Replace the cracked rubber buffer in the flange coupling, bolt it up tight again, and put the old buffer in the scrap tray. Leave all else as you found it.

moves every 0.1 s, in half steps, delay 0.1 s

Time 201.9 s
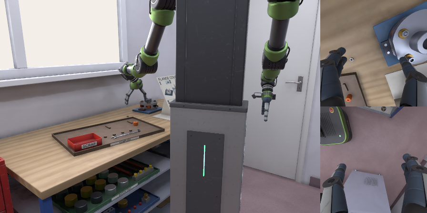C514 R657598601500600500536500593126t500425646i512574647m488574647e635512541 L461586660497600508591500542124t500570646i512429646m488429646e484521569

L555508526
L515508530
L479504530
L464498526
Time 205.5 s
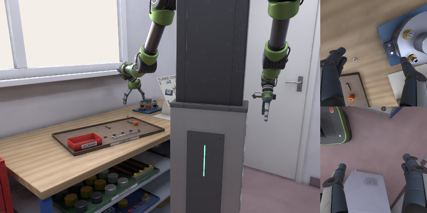C514 R657599601500600500536500593126t500425646i512574647m488574647e635512541 L456586661496600508591500542125t500572646i512429646m488429646e481518572

hold
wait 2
L502494497500496500500
L503488495500490500500
L507484490500480497500
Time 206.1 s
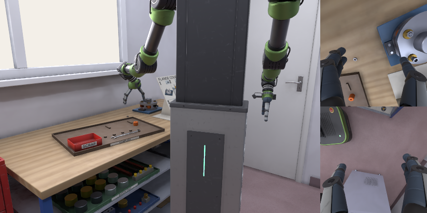C514 R657599601500600500536500593126t500425646i512574647m488574647e635512541 L456586661496600508591500543125t500572646i512429646m488429646e481519571

L508480489500470497500
L510484485498462496500
L510484485498456496500
L512490486498454496500
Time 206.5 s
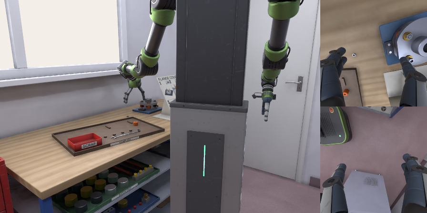C514 R657599601500600500536500593126t500425646i512574647m488574647e635512541 L458583659497600506580499560125t500572646i512429646m488429646e484522567

L514492490497452498500
L513496492497452498500
L514496490497452498500
L514496490497454498500
